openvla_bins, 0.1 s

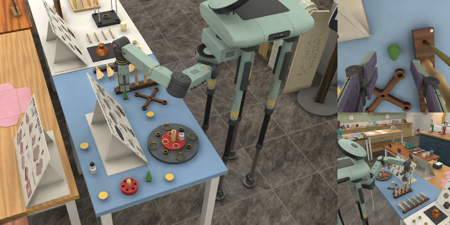R -233 -147 2055, -2 72 70, -21 -68 70, 50. Base. Camera 1430, 2 -72 -70

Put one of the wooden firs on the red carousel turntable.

128 129 129 128 128 128 97 128 128 128
